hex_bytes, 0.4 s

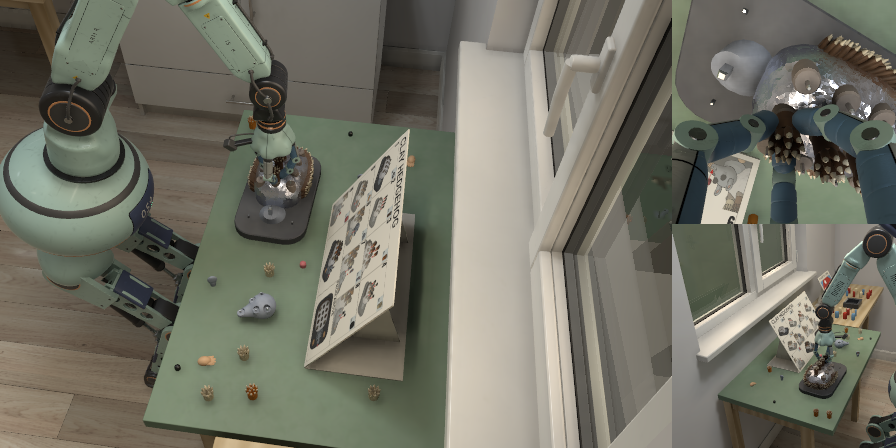R -110 1103 1026, 0 100 0, 22 0 98, 13, tips 0 -13 146, 13 8 146, -13 7 145. Base. Camera 1210, 2 78 63, 100 -2 0

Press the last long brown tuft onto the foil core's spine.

8007FD7D7800800800E2580070687E9358AE8C06C989E8B6800800800
